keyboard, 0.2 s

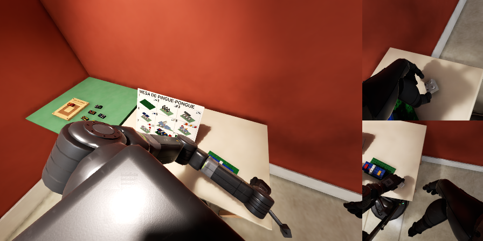R 470 402 -22, -59 77 -25, 46 57 67, 96, tips 15 -12 123, 21 106 124, 4 106 125, -13 107 122, -28 104 102. L 348 674 79, 0 100 0, -84 0 -54, 25, tips 15 -20 124, 16 -75 125, 6 -44 74, -10 -40 66, -21 -39 59. Base. Head 40 52. Camera 723, 0 79 62, 100 0 0

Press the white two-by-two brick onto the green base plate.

L> d1 f13 w1 i1 e1 thumb 0 0 1 index 0 2 1 middle 1 0 1 little -1 0 1
